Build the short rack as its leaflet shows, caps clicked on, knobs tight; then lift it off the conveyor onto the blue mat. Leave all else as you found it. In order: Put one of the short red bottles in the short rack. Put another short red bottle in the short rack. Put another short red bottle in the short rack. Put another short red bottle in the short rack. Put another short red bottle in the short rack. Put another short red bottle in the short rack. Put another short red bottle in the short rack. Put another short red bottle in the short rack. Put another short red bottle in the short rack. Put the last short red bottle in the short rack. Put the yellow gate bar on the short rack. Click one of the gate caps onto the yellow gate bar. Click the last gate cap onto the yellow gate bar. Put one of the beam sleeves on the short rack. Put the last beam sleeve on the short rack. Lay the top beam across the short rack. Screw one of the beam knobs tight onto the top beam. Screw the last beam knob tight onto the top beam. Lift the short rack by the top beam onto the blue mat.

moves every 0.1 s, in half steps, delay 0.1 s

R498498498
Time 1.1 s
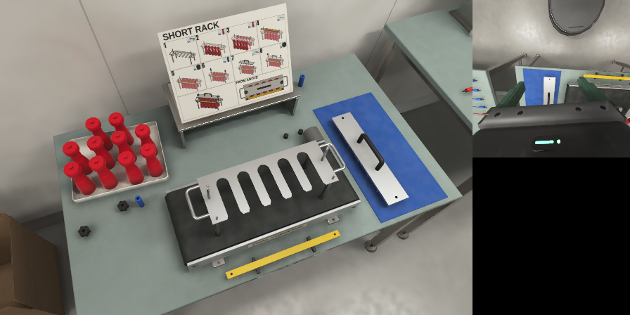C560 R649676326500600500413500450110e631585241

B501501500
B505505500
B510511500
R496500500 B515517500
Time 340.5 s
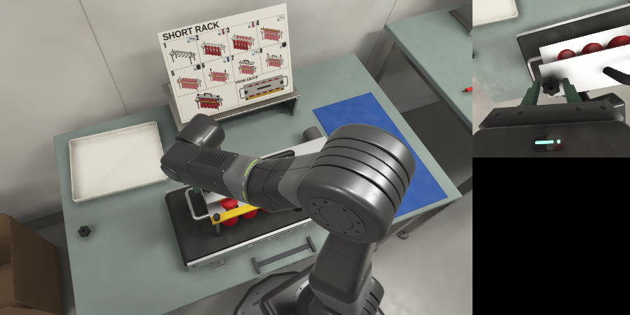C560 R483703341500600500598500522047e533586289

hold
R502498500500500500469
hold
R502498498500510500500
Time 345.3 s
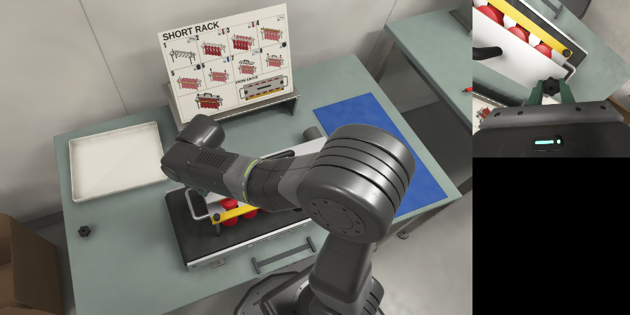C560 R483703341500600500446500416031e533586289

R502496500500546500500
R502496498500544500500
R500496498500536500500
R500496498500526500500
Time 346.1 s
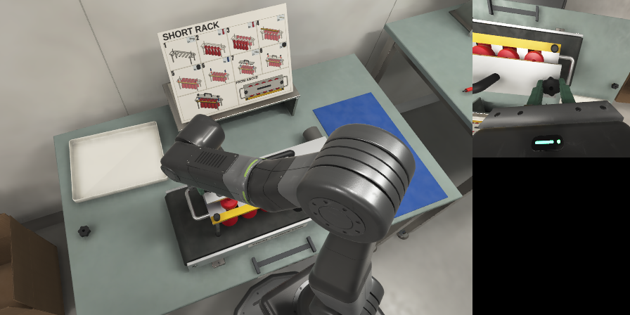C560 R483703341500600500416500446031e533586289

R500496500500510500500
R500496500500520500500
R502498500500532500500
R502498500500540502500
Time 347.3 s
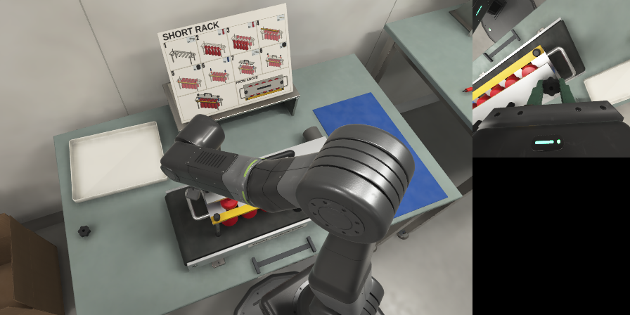C560 R483703341500600500401500512031e533586289

hold
R500498502500508500500
R500498500500520500500
R500498500500532502500
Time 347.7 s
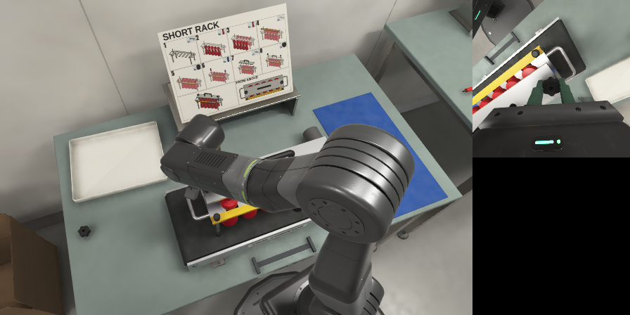C560 R483703341500600500402500518031e532586289

R502498500500542502500
R500498500500544500500
R500498500500546500500
R500498500500546502500
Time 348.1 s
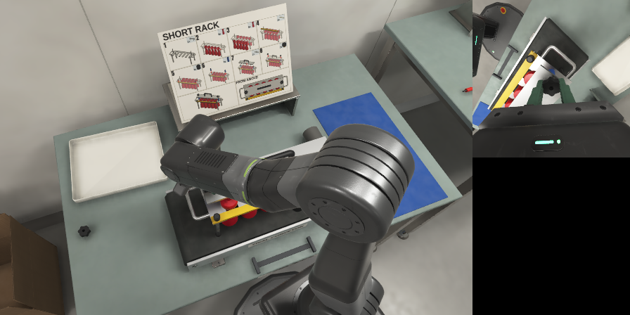C560 R483703341500600500411500546031e533586289

R500498500500544502500
R500498498500538500500
R500498498500528500500
R500498498500516500500
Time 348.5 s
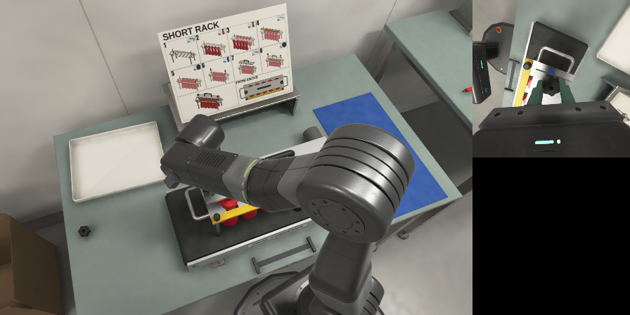C560 R483703341500600500429500570031e533586289

hold
hold
R502498498500508502500
R502496498500516502500
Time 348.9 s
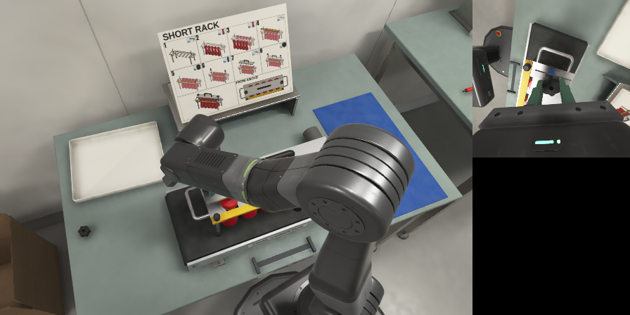C560 R483703341500600500432500573031e533586289

R502498498500522500500
R502498498500526500500
R502498498500526500500
R504498498500520500500
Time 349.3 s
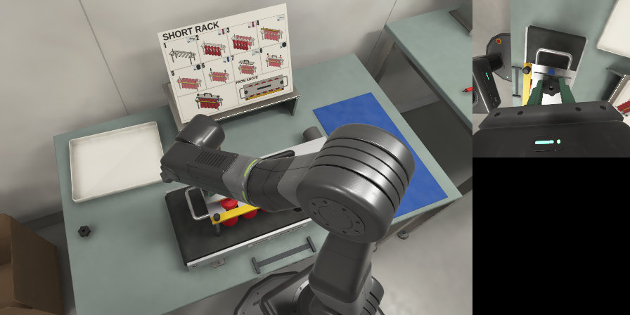C560 R483703341500600500442500582031e533586289

R504498498500512500500
hold
R504498498500506500500
hold
R502498498500506500500
R502498500500512500500
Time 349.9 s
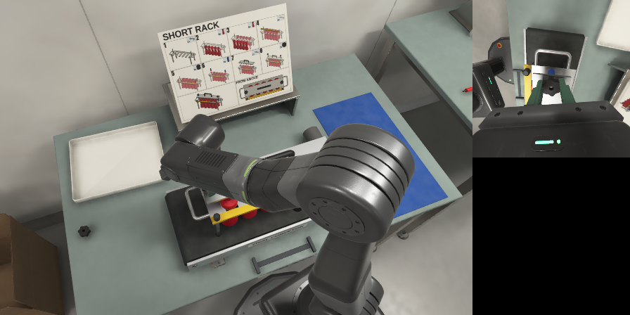C560 R483703341500600500447500585031e533586289

R502498500500520500500
R502498500500530500500
R502498500500538500500
R502498500500534500500
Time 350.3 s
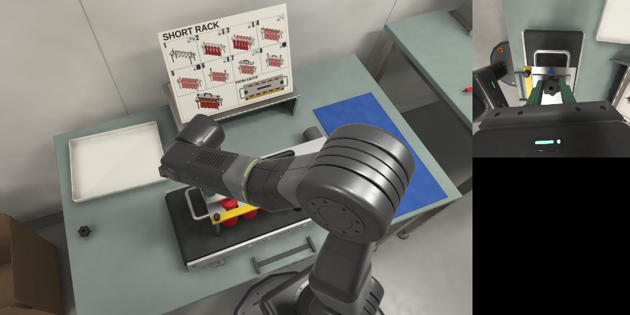C560 R483703341500600500457500590033e533586289

R502498500500524500500
R502498498500516500500
hold
hold
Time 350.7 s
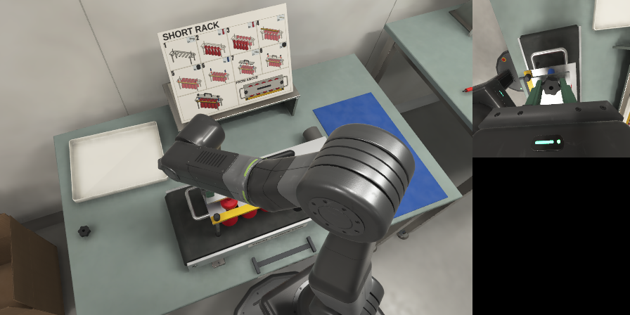C560 R483703341500600500473500596034e533586289

hold
hold
R502498500500502500516
hold
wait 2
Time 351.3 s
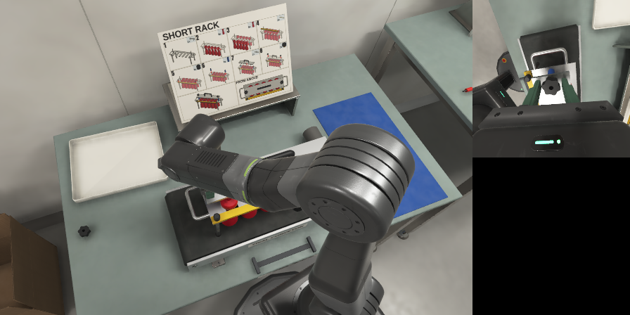C560 R483703341500600500474500597050e533586289

hold
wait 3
R502488498500496500500
R502474496500492500500
R500458496502488500500
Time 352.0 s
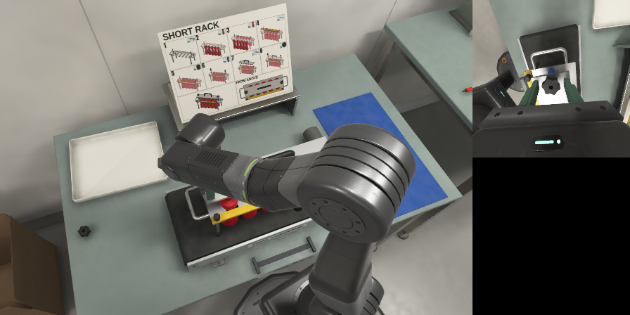C560 R483702341500600500473500596050e533586288

R494448497500484500500
R484452498500482500500
R472464499500480500500
R462480500500474500500
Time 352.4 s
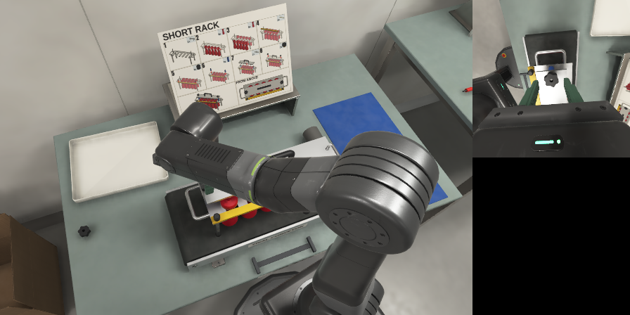C560 R482692341500600500463500593050e537585285

R454494499500468500500
R444502496500464500500
R434502495500464500500
R428504492500464500500
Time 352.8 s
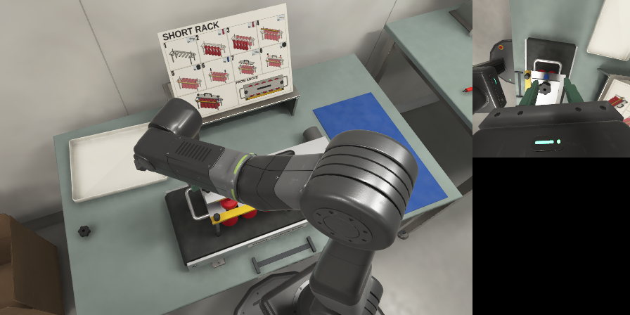C560 R471690340500600501442500582050e532586287

R427504490500462502500
R427502490500462502500
R429500490500464500500
R430502493500464500500
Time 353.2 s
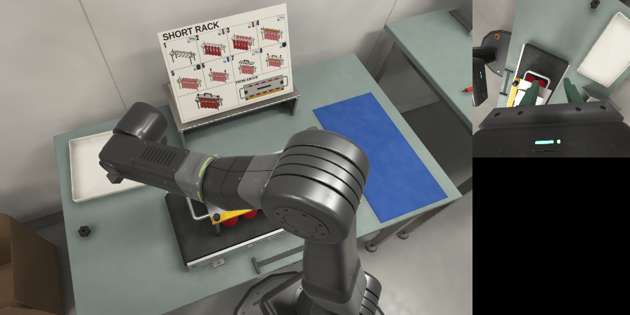C560 R455691338500600500421500562050e521590289

R432502495500462502500
R432502493500462502500
R432504493500464502500
R432504493500464500500
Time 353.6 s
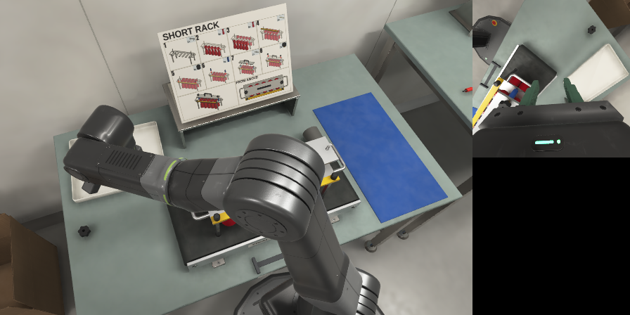C560 R439691337500600500407500537050e510595291

R432502493500462500500
R432502493500462502500
R434504495500464502500
R440508496500464500500
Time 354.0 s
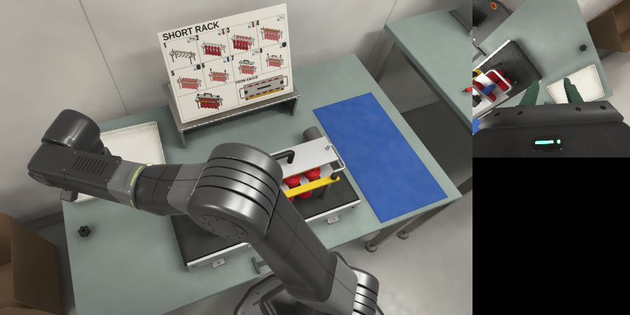C560 R423692335500600500400500509050e499602292

R444510494500464500500
R448514494500462502500
R452516495500462502500
R456520495500464500500
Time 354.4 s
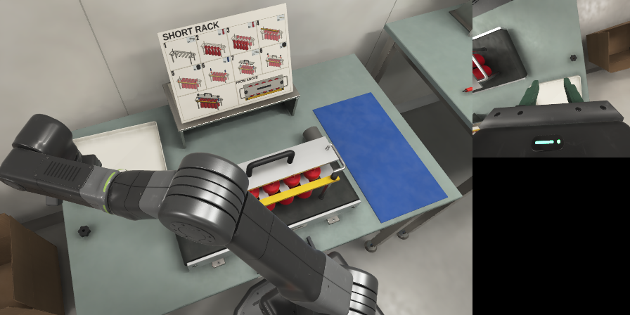C560 R410695334500600500402500481050e489609293

R458524494500466500500
R458534494500474502500
R456544493502482502500
R458556496502488500500
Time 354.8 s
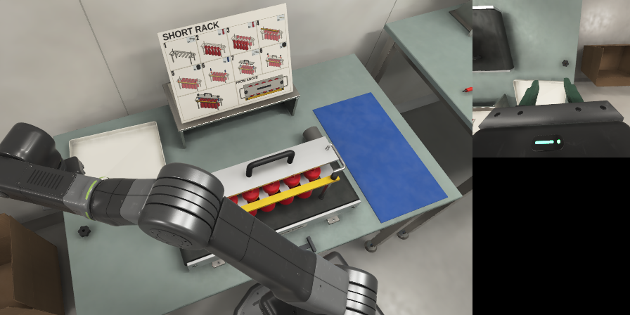C560 R400701333500600500409500457050e481618293

R462564498500492500500
R470570499500492502500
R476572499500492502500
R482572500500494502500
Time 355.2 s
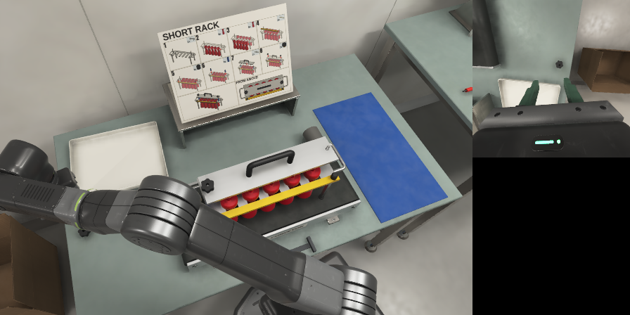C560 R391715332500600500413500450050e472629294

R486574500500494502500
R490574501500492500500
R490574503500492500500
R486576502500492502500
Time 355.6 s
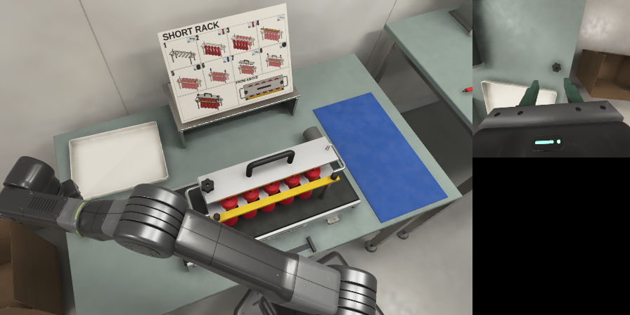C560 R387732332500600500416500446050e466639295

R488578501500492502500
R488574499502494500500
R490568499502494500500
R492556499500494502500
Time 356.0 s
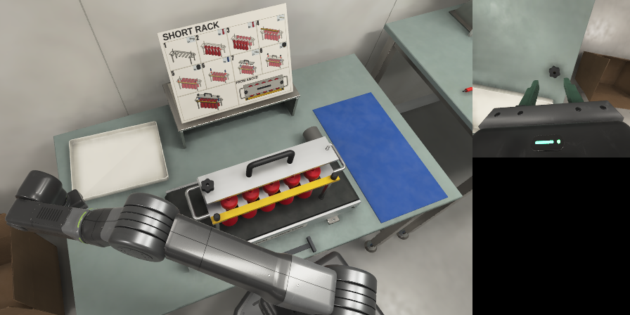C560 R384749333500600500419500441050e460651296

R496544502
R496528500500498500500
R496516498
hold
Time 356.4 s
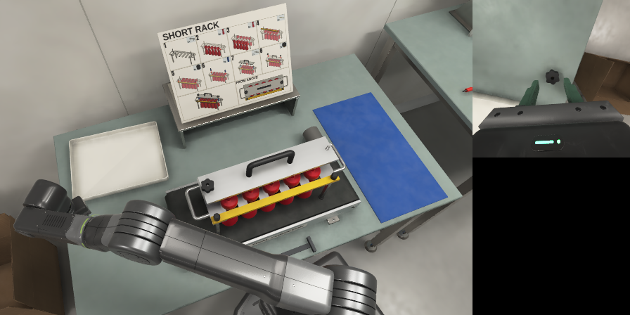C560 R382760333500600500421500439050e457659297

hold
hold
R502498498
hold
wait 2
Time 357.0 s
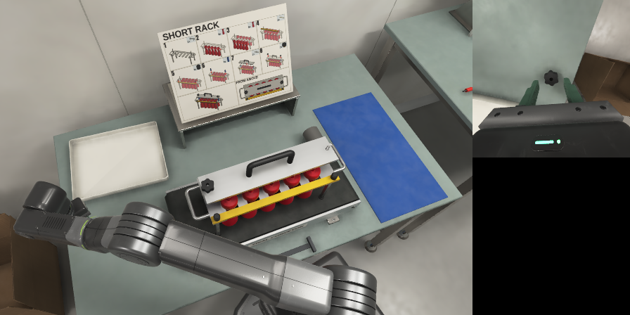C560 R382761332500600500421500438050e457660297

R504504498
R504512498
R504520498
R504524498
R504526500
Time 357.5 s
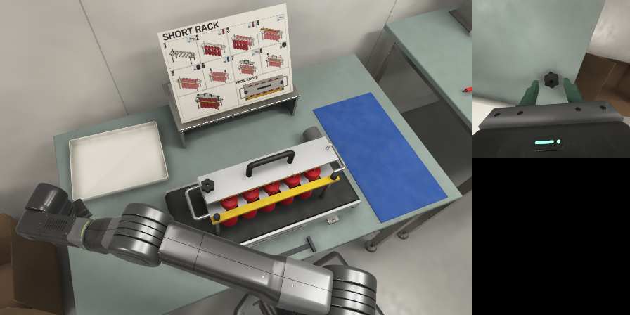C560 R382764332500600500421500438050e457662297

R502524500
R500518500
R500510500
hold
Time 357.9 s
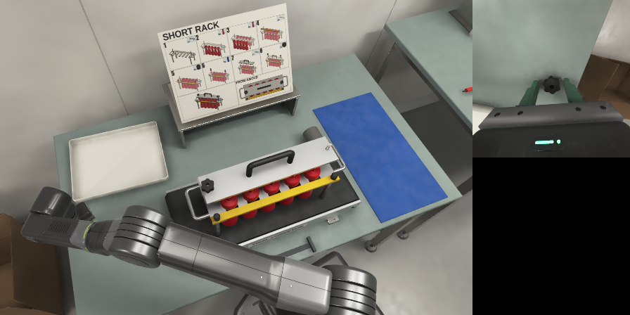C560 R382769332500600500421500438050e456666297

hold
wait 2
R502498498500500500460
R502498498500500500460
R502498500500500500460
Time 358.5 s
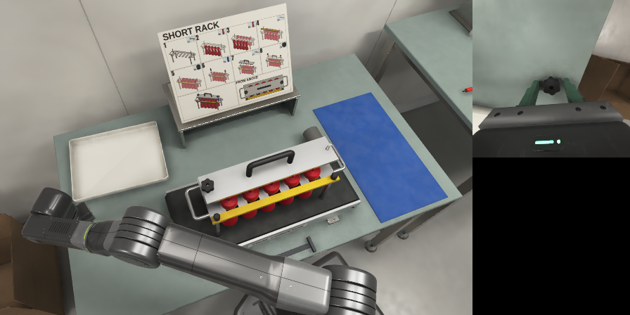C560 R382770332500600500421500438050e456666297

R502498500500500502460
R502498500500500502469
hold
hold
hold
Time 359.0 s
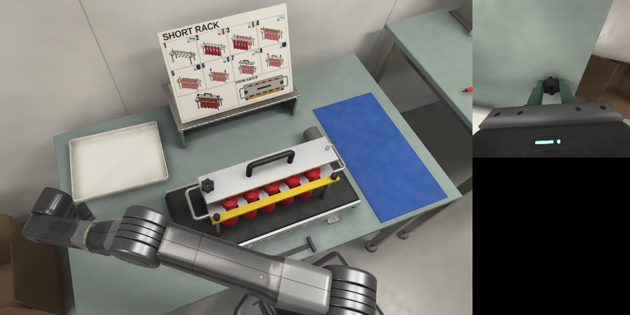C560 R382770332499600500421499438031e456666297

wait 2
R504486498
R504472496
R502458498
R504448500
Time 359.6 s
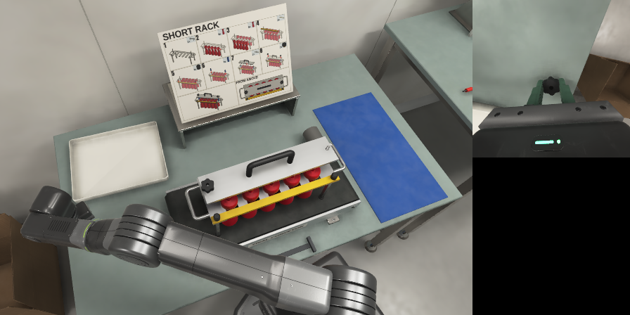C560 R382766332499600500421499438031e456664297

R510446503500496500500
R514444503500494500500
R524434503500490498500
R534420504500486498500
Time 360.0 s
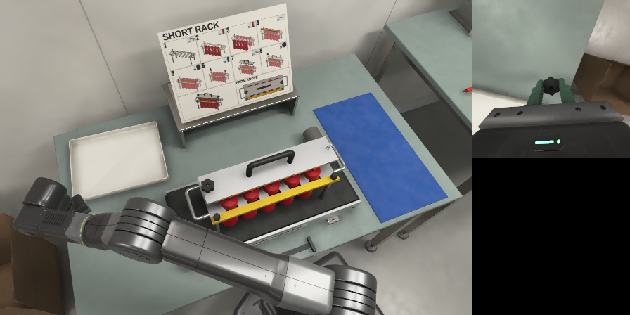C560 R384755333499600500423499436031e459655297

R538408504500486500500
R542404502500484500500
R542402502500484500500
R542402504500484500500
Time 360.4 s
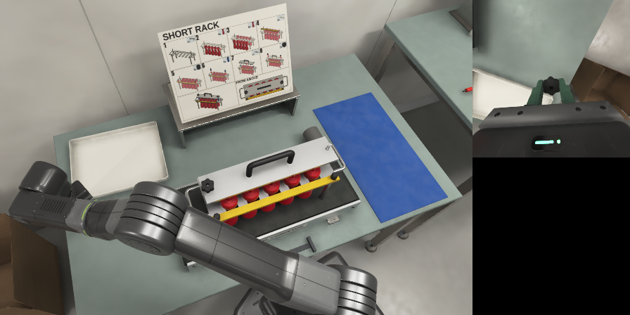C560 R392735334499600500432500427031e466638296

R541402508500484498500
R539402508500482498500
R541402508500482500500
R545404509500484500500
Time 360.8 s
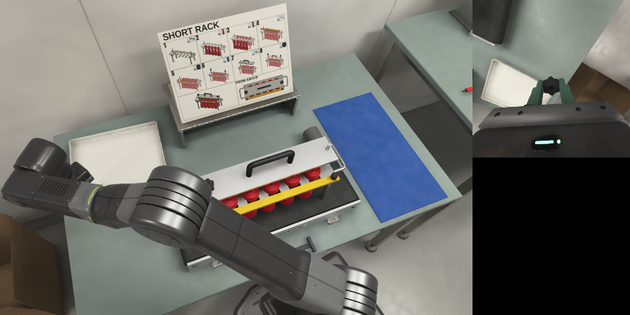C560 R401714336499600500442500419031e477623296

R551410512500484500500
R557416512500484498500
R565422511500484498500
R569428509500482500500
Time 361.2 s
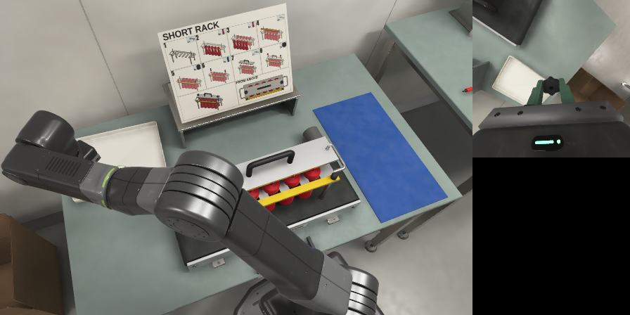C560 R412695338499600500452500412031e488611295

R573442510500478500500
R575456512500474500500
R575470514500468498500
R577476516500466498500
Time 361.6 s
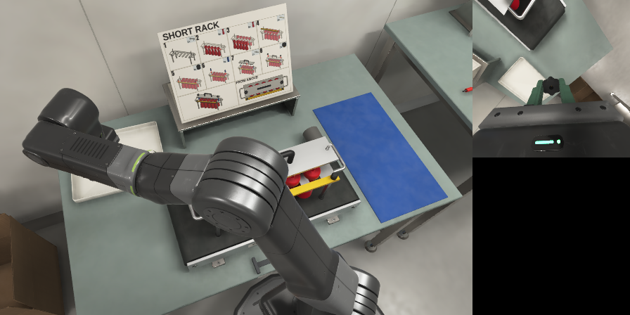C560 R427683341499600500469500405031e502600294

R585482517500464500500
R594484520500464500500
R601488519500466500500
R603492519500466498500
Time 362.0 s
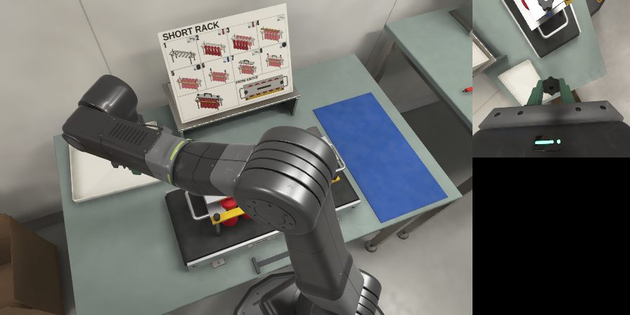C560 R446680346499600500496500400031e515593293

R605494519500466498500
R605496519500466500500
R607498517502466500500
R607500515502466498500
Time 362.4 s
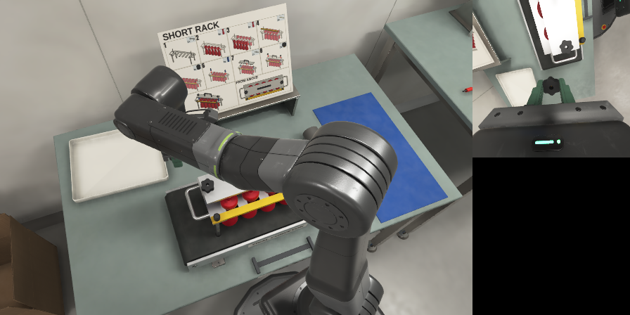C560 R469679350499600499522500402031e529588290

R605500517500466498500
R600498521500466500500
R600496523500466500500
R602498521500466498500
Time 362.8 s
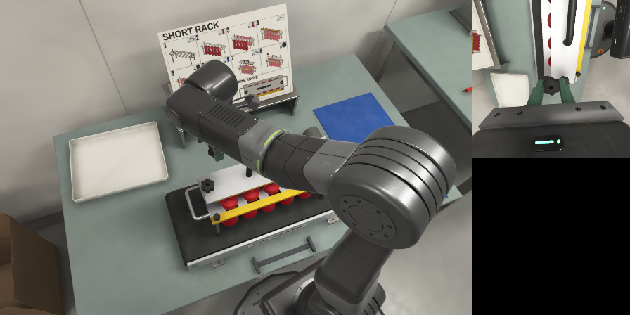C560 R491679355499600500546500411031e541584287

R606500521502468498500
R608500524502468498500
R604500525500466498500
R600502525500466498500
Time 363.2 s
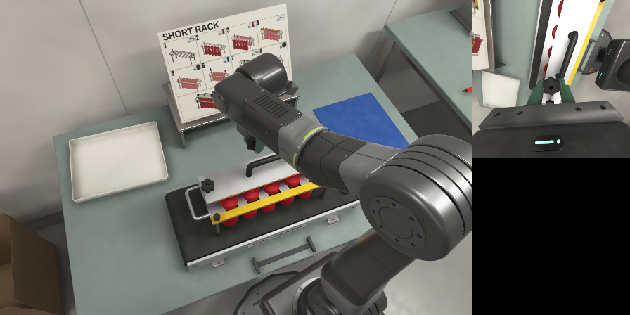C560 R514679360499600500567501426031e549583283

R600500523500466498500
R601498519500466498500
R599496519500466498500
R597494518502466498500
